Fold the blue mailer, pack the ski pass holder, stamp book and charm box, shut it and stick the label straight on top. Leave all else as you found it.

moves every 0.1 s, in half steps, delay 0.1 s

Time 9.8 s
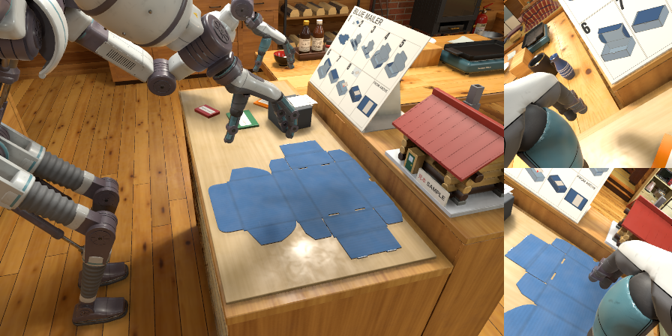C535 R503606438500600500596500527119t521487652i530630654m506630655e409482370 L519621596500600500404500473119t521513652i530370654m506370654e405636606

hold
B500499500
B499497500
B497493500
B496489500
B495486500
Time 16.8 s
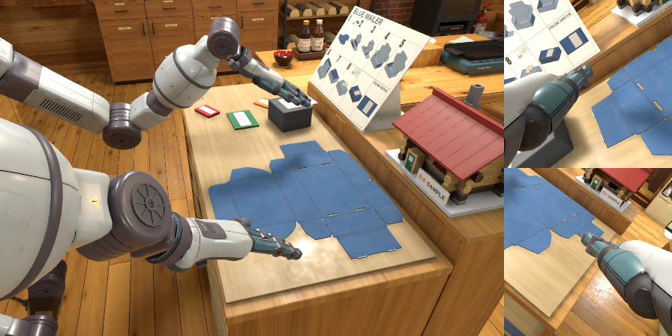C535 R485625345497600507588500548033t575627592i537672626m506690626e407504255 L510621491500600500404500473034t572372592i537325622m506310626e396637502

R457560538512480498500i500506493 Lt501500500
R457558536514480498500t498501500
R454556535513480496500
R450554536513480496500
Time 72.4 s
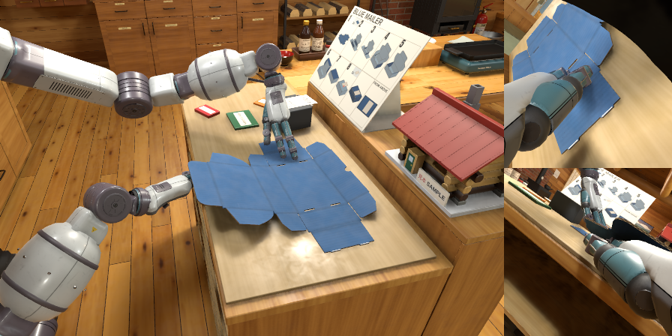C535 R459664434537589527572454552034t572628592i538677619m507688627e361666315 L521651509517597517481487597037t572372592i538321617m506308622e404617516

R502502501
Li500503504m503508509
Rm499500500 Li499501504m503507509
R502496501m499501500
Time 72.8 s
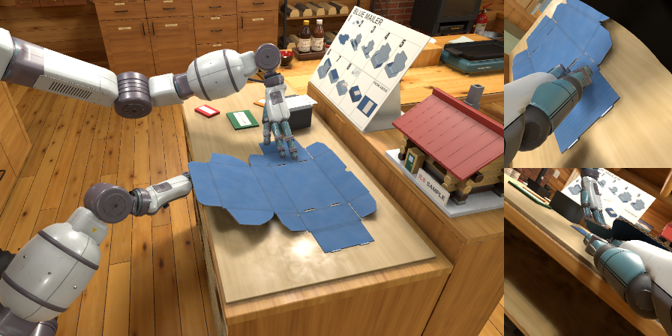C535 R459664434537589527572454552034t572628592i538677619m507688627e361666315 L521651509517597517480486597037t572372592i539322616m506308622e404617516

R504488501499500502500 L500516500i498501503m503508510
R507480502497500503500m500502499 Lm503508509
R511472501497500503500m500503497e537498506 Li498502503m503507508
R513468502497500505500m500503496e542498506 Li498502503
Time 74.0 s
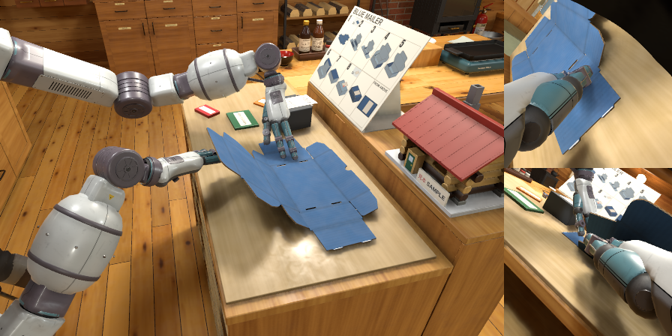C535 R465648435528594520576465555035t572628592i538677619m507690626e381666323 L521651508517597516481487597036t572372592i538322619m505309625e404617516

R526476505494500508500m499503496 Lm505510510
R528476504494500508500m499503496
R531476505494500508500
R529480506494500508500m499502498 Lm505510510
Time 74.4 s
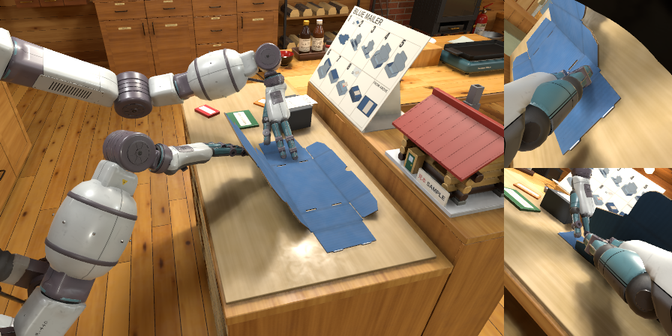C535 R470643436523596517577471556036t572628592i538677619m506692624e391664329 L521651508517597516481487597036t572372592i537322619m506310625e404617516

R525486505496500507500 Lm505510511
R518494503m499501498 Lm505511511
R509500503 Li500501501
Li500502502
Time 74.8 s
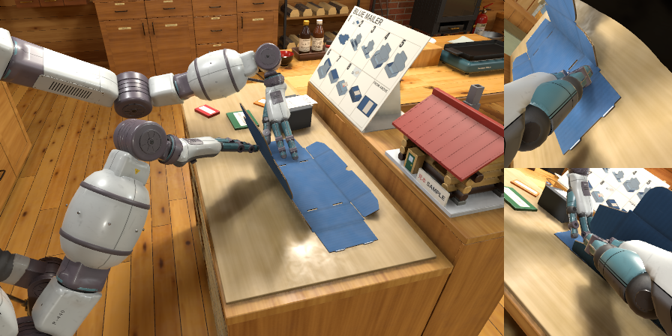C535 R473640436520597514578475557036t572628592i538677619m506692623e398662333 L521651508517597516480487597036t572372592i537322619m506310625e404617516

Rm499499501 Li500501501m506511511
Li500502501m506511512
R507498502499500502500m500498502
R512490505497500505500m500499501
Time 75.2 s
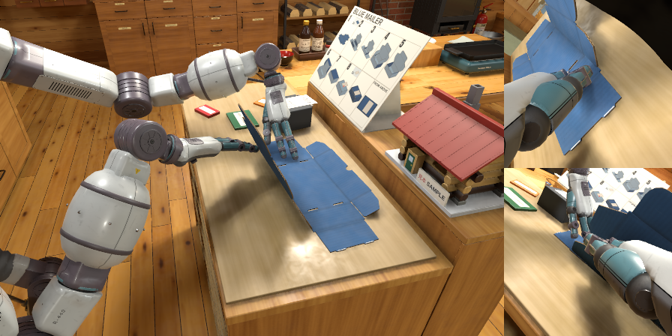C535 R474640436520597514578475557036t572628592i538677619m506690625e398662333 L521651508517597516480487597035t572372592i537323619m506310625e404617516

R521482508496500507500 Li500503503
R528478510493500511500m499500500
R535474512491500511500
R539472511491500511500m500501499 Li500502503
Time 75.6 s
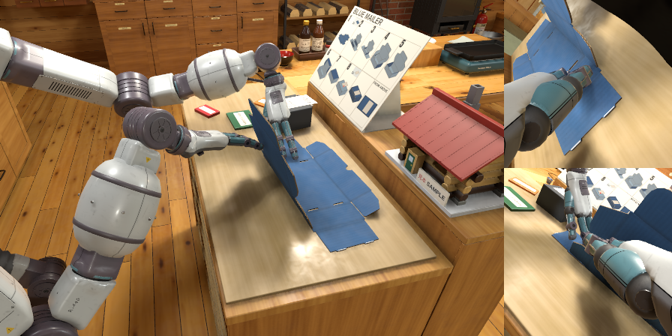C535 R477636438515598511579481558034t572628592i538677619m506688627e405660337 L521650508517597516480487597035t572372592i537324620m506311626e404617516

R543474510491500513500m500501499
R543478512489502514500
R544482514489502514500m499502498e565460529 Li500501501m506510510
R545486518491500513500e571452508 Li500500501
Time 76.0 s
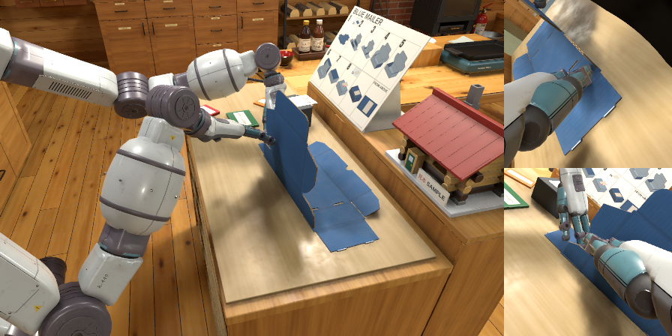C535 R485631440506600504581492559034t572628592i538677619m507688627e417654346 L521650508517597516480487597035t572372592i537324621m506311626e404617516

R546490515493500511500m499502498e566452503
R546496515493500511500m500503497e548464515 Li500500501
R544502514493500511500e534472523 Li500501501
R546506515495500510500m499503497e534470517 Li500502502
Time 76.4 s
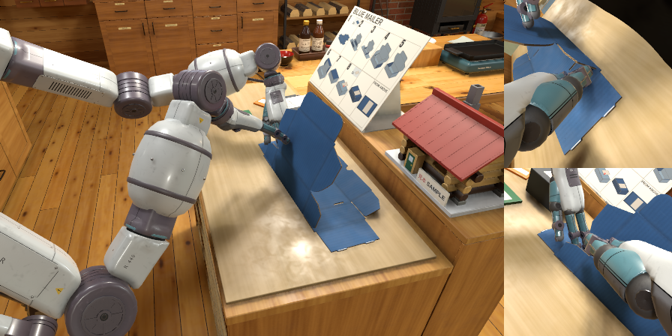C535 R493629442498600498581503559035t572628592i538677619m506689626e430645349 L521650508517597516480487597035t572372592i537323620m506310626e404617516

R544510516496502507500e539464499 Li500503503
R541518513495502506500m499502497e535468492 Li501501500
R533522511497500503500m500503496e520482496 Li501499499
R523520508499500502500m500502497 Li501500499
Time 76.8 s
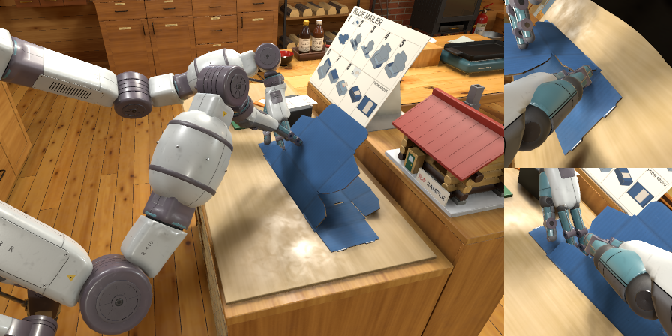C535 R502631445493600494581509558036t572628592i538677619m506691624e438638350 L521650508517597516480487597035t572372592i537323620m506311626e404617516

R514514506501500502500m500499500
Rm500499501
Rm500498503
Rm500499502
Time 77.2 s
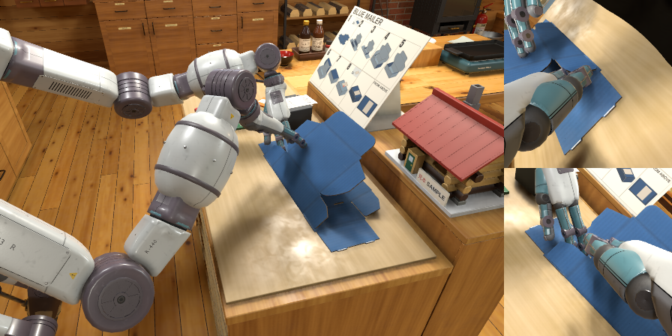C535 R504633446492600494581510558037t572628592i538677619m506692622e439637350 L521650508517597516480487597035t572372592i538323619m506310626e404618516

Rm500497503 Li500500501
Rm500498502
Rm500497503 Li500501502
R493498498
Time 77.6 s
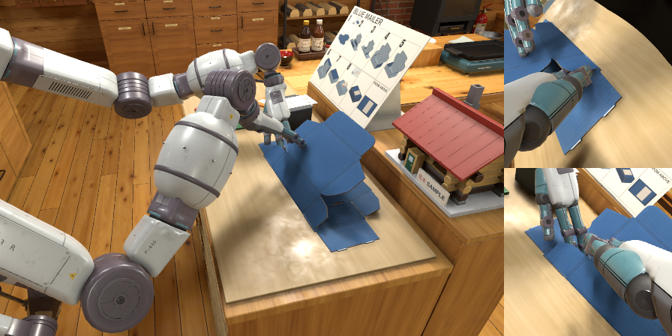C535 R504633446493600494581509558036t572628592i538677619m506691624e439637350 L521651508517597516480487597036t572372592i538322619m506310626e404618516

R486490496500500500500m500497503 Li500501501
R475484493501500498500m500498503
R467482489503500495500m500498503
R461488487505500494500
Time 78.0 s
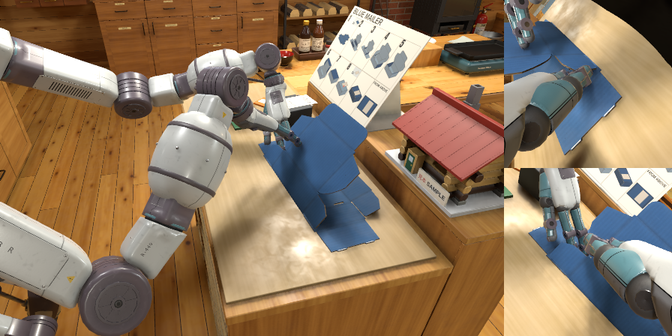C535 R500630445495600495581507559035t572628592i538677619m506689626e438638349 L521651508517597516480488597035t572372592i538323619m506310626e404618516

R461494487507500494500m500499501
R458498485508500491500
R457502484507500489500m500501499
R456510484507500489500m500502498
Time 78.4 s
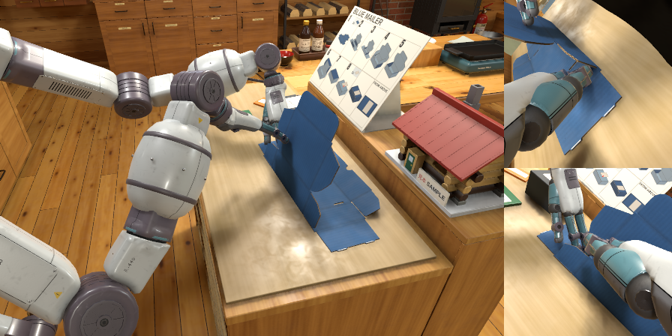C535 R491628442502600501581498559034t572628592i538677619m506687628e433643344 L521651508517597516480488597035t572372592i538323619m507310626e404618516

R456516486507500489500m500502498 Lm505510510
R459524487507500489500m500501498
R459528487509498489500m500501498
R461532487509496489500m500501499
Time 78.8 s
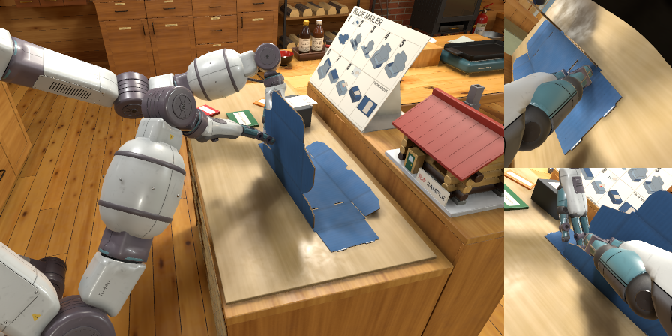C535 R482632439510599507580488558035t572628592i538677619m506689626e423649336 L521651508517597516480487597035t572372592i538323619m506310626e404618516

R465532488509496489500
R478528490506496492500
R487522491505496494500
R497512497 Li500501501
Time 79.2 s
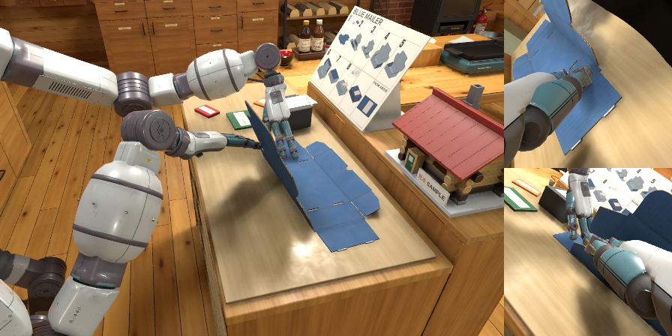C535 R476637436517598513577478560035t572628592i538677619m506690625e412654326 L521650508517597516480487597035t572372592i538323619m506310626e404618516

hold
hold
Rm500500499
hold
Rm499500500
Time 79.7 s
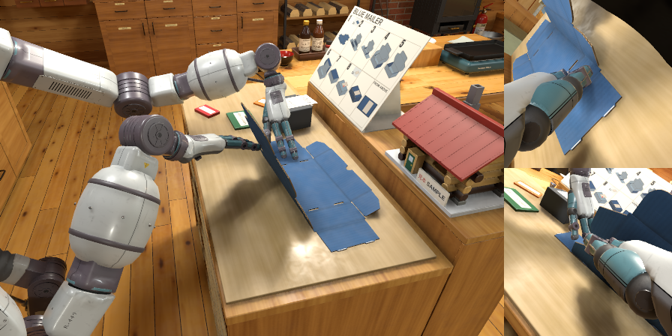C535 R475638436518597514577477560035t572628592i538677619m506690626e410655324 L521651508517597516480487597035t572372592i538323619m506310626e404618516

R502504501m500500501
R504504501
hold
Rm500501498
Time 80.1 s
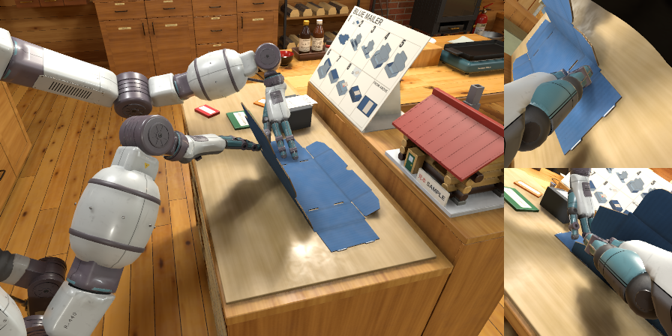C535 R476638436518597514577477560035t572628592i538677619m506690626e410655324 L521651508517597516480487597035t572372592i538323619m506310626e404618516

Rm500500499
Rm500501498
Rm499500500 L499512502
Rm500500501 L499504504
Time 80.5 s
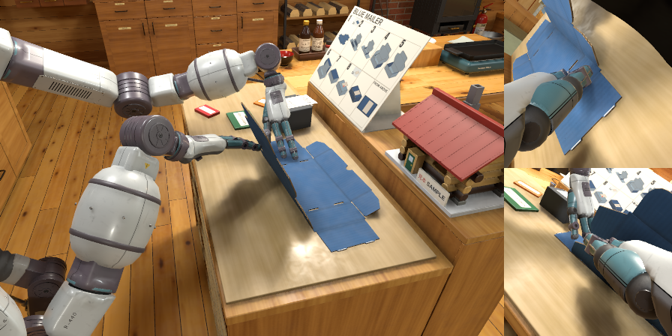C535 R476638436518597514577477560035t572628592i538677619m506690625e410655324 L521651508517597516480487597035t572372592i538323619m506310626e404617516

Rm500500501 L498490507m504510510
L495474510
L491470519509498503500
Rm500501498 L486476529507496502500i500499499
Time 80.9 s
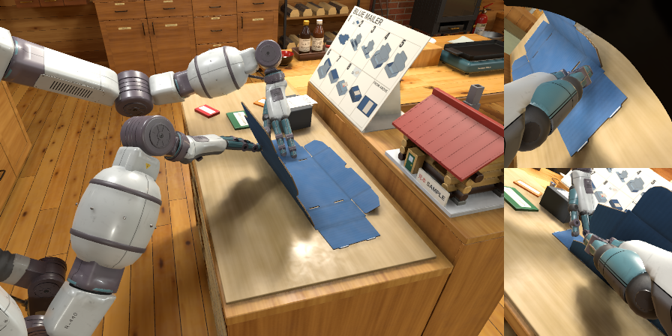C535 R476638436518597514577478560035t572628592i538677619m506690626e410655324 L520647510516597520480484597031t572372592i538323620m510319634e404615518

L482486537502496501500m497494494
Rm500500499 L479492540501496502500m496491491
L479498542500496500500
Rm500499501 L481504541m498496495
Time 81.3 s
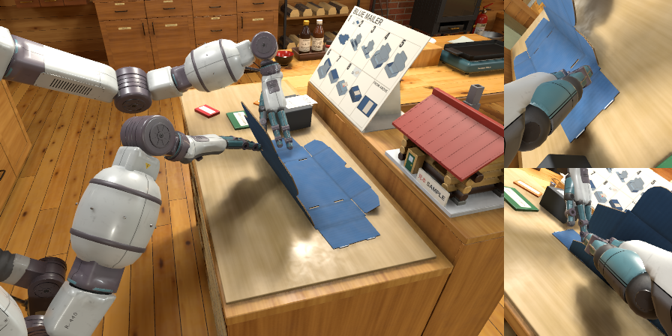C535 R476638436518597514577478560036t572628592i538677619m506690625e410655324 L517644517515597521478482596033t572372592i538323619m508315630e402615521

L486516538500498500500
L492530523m500499499
L495538512
L499532504
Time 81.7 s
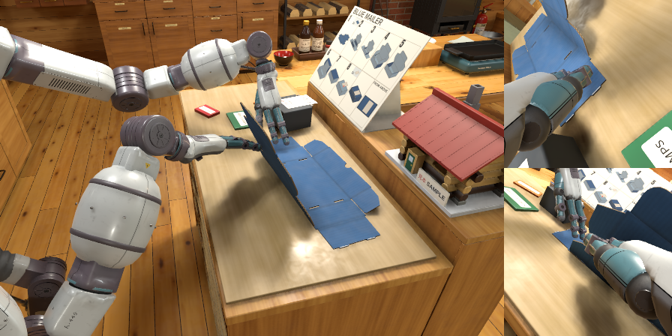C535 R476638436518597514577478560035t572628592i538677619m506689626e410655324 L514647524515597521476482596035t572372592i538323619m506311626e398616524

L501520502
Li500501501
Lm501502503
Lm501503504
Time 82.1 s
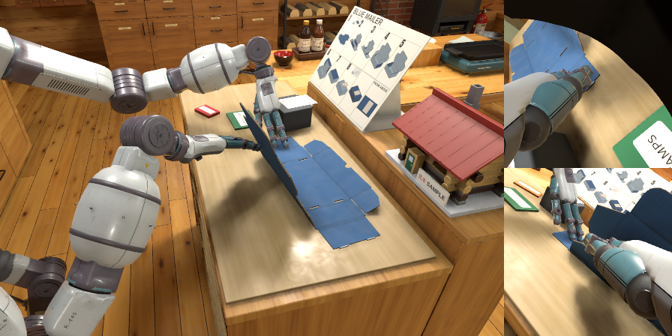C535 R476638436518597514577477560035t572628592i538677619m506689626e410655324 L514650524515597519476485596037t572372592i537322618m505308623e397617524

Li501502502
R504498501 Lm501504505
R509490503497500503500 Li501502503
R518480505494502508500 Lm502504505
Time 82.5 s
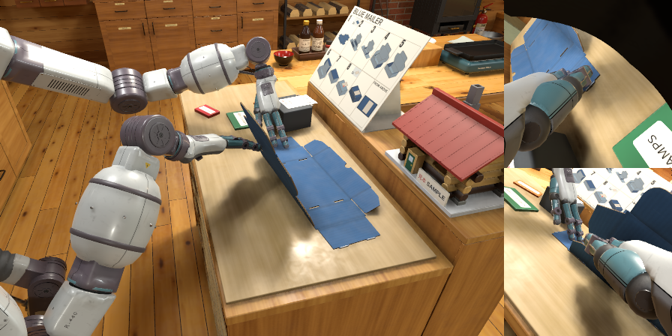C535 R476638436518598514577478560035t572628592i538677619m507689626e410655324 L514650524516597519476486596036t572372592i538322618m506309624e397617524

R526474509493502511500
R533472513491502511500m499501499
R539476513491502511500 Li500502502m502503504
R544480514491504513500
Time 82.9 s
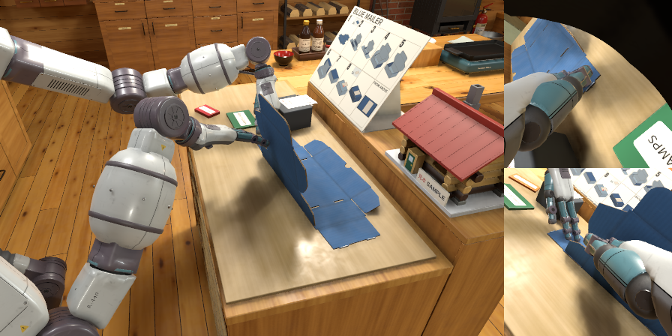C535 R481633438511599508579487560035t572628592i538677619m506689626e419651331 L514650524516597518476486596036t572372592i538322619m506309625e397617524

R542484515493504512500 L502510499509500503500m501505505
R544488516493502511500 Li500502501m501506506
R544494516492502509500 Lm501506505
R544498516492502509500 Lm502505504
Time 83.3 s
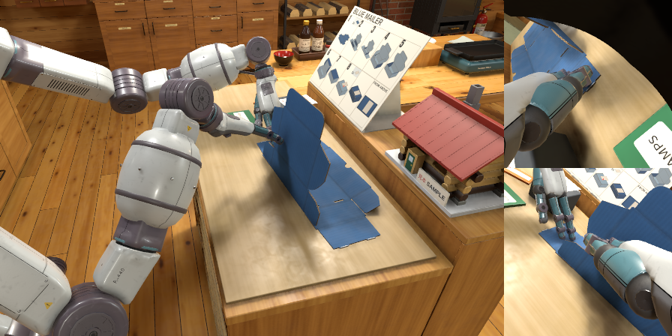C535 R491630441501600501581498559035t572628592i538677619m506689626e431644342 L514650524516597519476485596035t572372592i538323619m506310625e397617524

R543502516493500511500 Li500503503
R543506516495500510500 Lm502505506
R542510515494500508500 Lm502505506
R539516513495500506500
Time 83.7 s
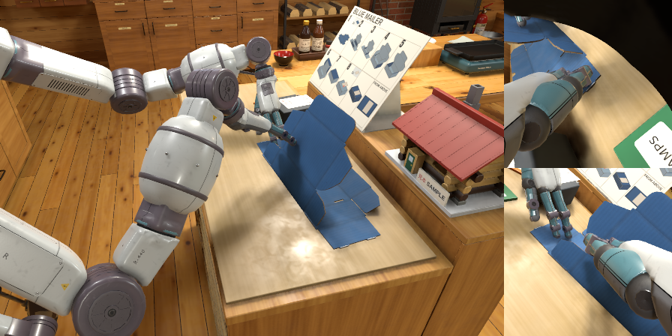C535 R498630443495600497581506559035t572628592i538677619m506690626e435640347 L514650524516597519476485596035t572372592i538323619m506310624e398617524

R538524514495500506500m500501499 Lm502505506
R535532512e510490505 Li500502504
R531536507 Lm502506507
R526540505 Li500502503m502505507
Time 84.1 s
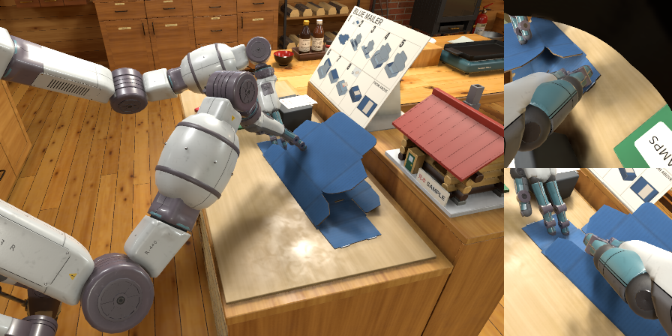C535 R505635446492599494580510559036t572628592i538677619m506691624e439637350 L514650524516597519476485596036t572372592i538323620m506310625e397617524

R523542506m499499501 Li500500501
R521546506499502502500m499498502
R520548504m498498503 Lm503506507
R516546504m498497503 Li500502502m503508508
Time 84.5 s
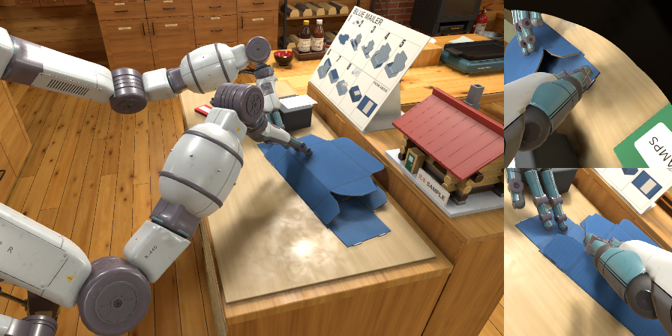C535 R509642447494600495581508559036t572628592i538677619m507692623e438638349 L514650524516597519475485596036t572372592i537322619m505309625e397617524

R511538501m498496505
R506534500i499499501m498494507 Li500501501m504508508
Ri499498502 Li501500500m504505504
Ri499497503m498494508 Lm505505505
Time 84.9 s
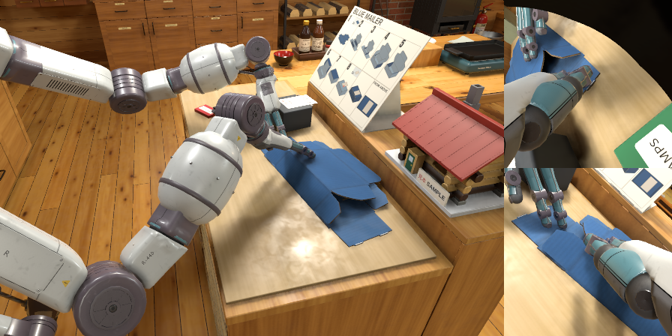C535 R511645447497600497581504559038t572628592i538679617m507694620e436640348 L514650524516597519475485596035t572372592i537323620m505311626e397617524

Ri499497504m498493509 Lm505505505
Ri499496504m498492510 Li501500500
R502518499i499496505m498491511
R502516499m498490511 Lm505506507
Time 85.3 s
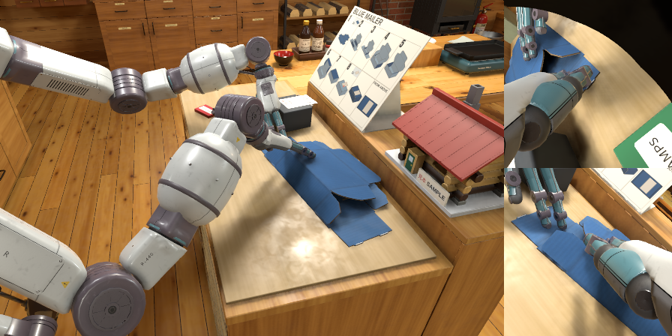C535 R511645448498600498581503559038t572628592i538678618m507693622e435640348 L514650524516597519475485596036t572372592i537322619m505310624e397617524

R502510501m498490511
R502504499i499496504m498490511 Lm505507508
R502500499
R501496498m498490510
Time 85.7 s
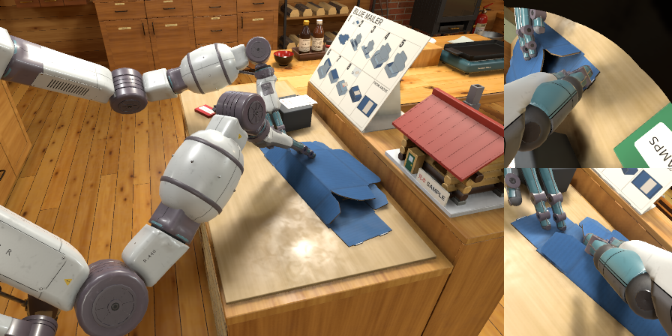C535 R511644448496600497581505559035t572628592i537676620m506691624e436640349 L514650524516597519475485596036t572372592i538322619m506309624e397617524

R499494498i499498503 Li500501500m505508508
R497494497i499499502
Ri500502499m499492508 Li500502501m505508509
Ri501503497 Li500502502
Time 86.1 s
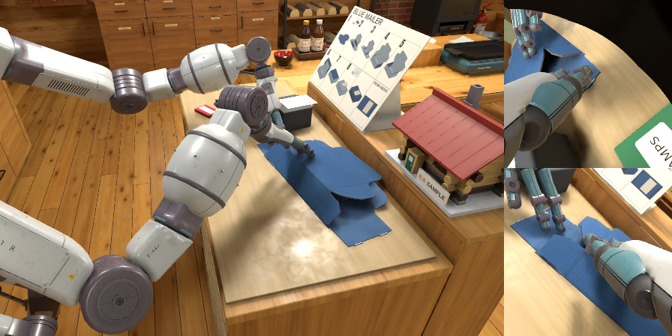C535 R511642448494600495581508559033t572628592i537675623m505688627e438638350 L514650524516597519475485596036t572372592i538322618m506310625e397617524

R499506498 Li500502502
Rm500493507 Li499502502
Li499502503m504508509
Rm500494507
Li500502503
Rm500495506 Li500501501m504507507
Li500500501
Rm500495505 Li500499500
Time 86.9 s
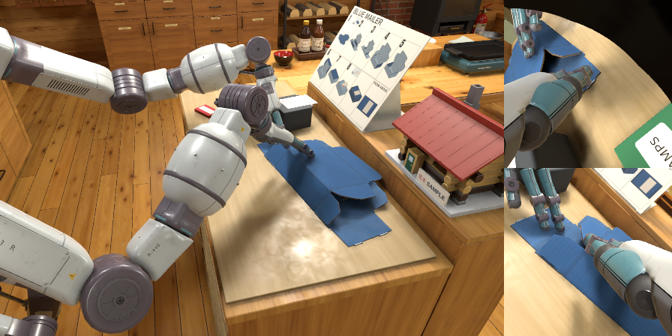C535 R511641447494600495581508558035t572628592i538677620m506688628e438638350 L514650524516597519475486596035t572372592i538324620m507310626e397617524

Rm500495505 Lm504508508
Rm500496504 Li500499499
hold
hold
R500506500m500496504
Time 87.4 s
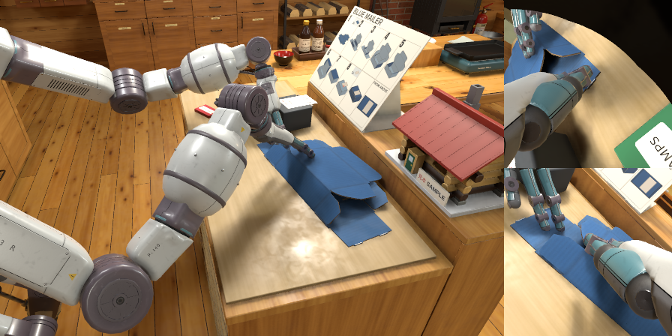C535 R511641447494600495581508558035t572628592i538677620m506689627e438638350 L514650524516597519475486596036t572372592i537322619m507310625e398617524

hold
Rm500497504 L499512502m504509509
Rm500497503 Li501500499
Li501501499
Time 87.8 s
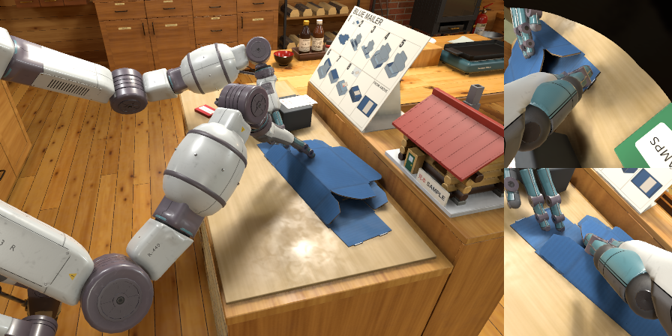C535 R511641447493600495581508558035t572628592i538677620m506689627e438638350 L514650524516597519475486596036t572372592i537322619m506310625e397617524

Li501501499
Rm500497503 Li501500497m504509509
Li501499497m503509509
Li501499496m503509510
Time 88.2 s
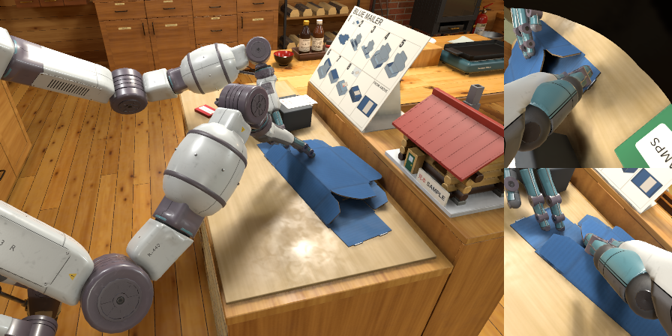C535 R511641447493600495581509558035t572628592i538677620m506689626e438638350 L514650524516597519475486596035t572372592i538323619m507311626e397617524

Li500499497
Li500501501
Li499503504m504509510
Li499503505
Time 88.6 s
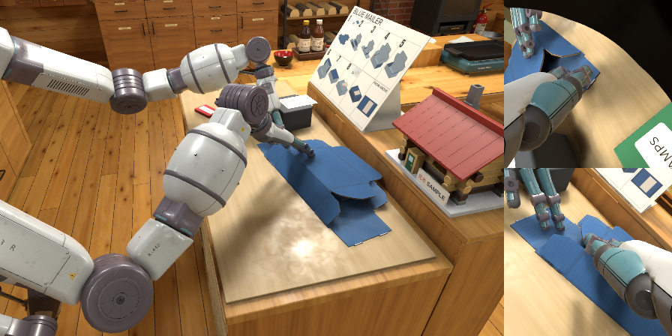C535 R511641447493600495581509558035t572628592i538677620m506689626e438638350 L514650524516597519476486596035t572372592i538323617m506310626e397617524

Li500501503
Li500500501m504508509
Rm500497504 Lm504508508
Li500499499m504507507
Rm500498503
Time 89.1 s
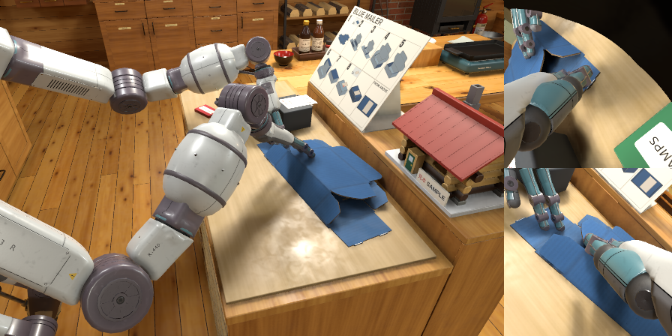C535 R511641447493600495581509558035t572628592i538677620m506689626e438638350 L514650524516597518476486596035t572372592i538324620m506310626e397617524

Li500499499m504509509
Li500499499m504509509
hold
Rm500498502
Li500501501
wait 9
Li500501501
Lm505508509
hold
hold
hold
